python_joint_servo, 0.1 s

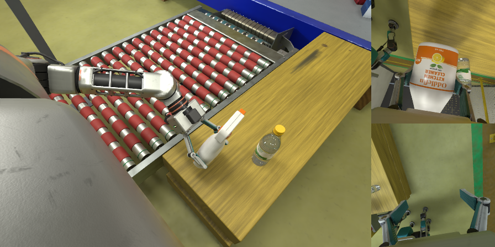R joints 126 54 -75 85 137 -133 80, 705 -426 413, 0 0 -100, 0 -100 0, 144. L joints 51 59 -42 106 119 -58 122, 550 219 136, 10 -78 -62, 99 11 2, 101. Torso joints 73. Camera 282 54 724, 39 43 -81, 74 -67 0
right.servo_j([2.199, 0.938, -1.301, 1.477, 2.399, -2.322, 1.392])
right.gripper.move(0.144)
left.servo_j([0.898, 1.034, -0.742, 1.845, 2.083, -1.004, 2.132])
left.gripper.move(0.101)
torso.move(0.073)

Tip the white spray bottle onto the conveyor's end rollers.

right.servo_j([2.197, 0.939, -1.301, 1.478, 2.398, -2.321, 1.391])
left.servo_j([0.901, 1.179, -0.747, 1.922, 2.044, -1.033, 2.209])
left.gripper.move(0.090)
